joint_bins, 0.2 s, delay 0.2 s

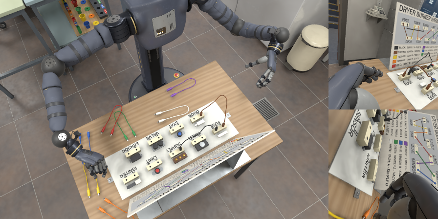R joints 103 84 -120 70 161 -38 -134, 572 -597 74, 68 -23 -69, 42 90 11, 10, tips 15 29 124, 16 64 125, 6 44 74, -10 40 66, -21 39 59. L joints 28 37 3 98 89 -81 18, 539 236 140, -15 -79 -59, -96 25 -9, 96, tips 15 12 123, 21 -106 124, 4 -106 125, -13 -107 122, -28 -104 102. Torso joints 629. Camera 941 -442 1131, -42 20 -89, 51 86 -4

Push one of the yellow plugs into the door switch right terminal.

90 120 165 104 130 114 113 27 128 128 128 128 128 128 128 128 128 128 128 128 128 128 128 128 128 128 128 128 128 128 255 128 128 128 128 128 128 128 128 128 128 128 128 128 128 128 128
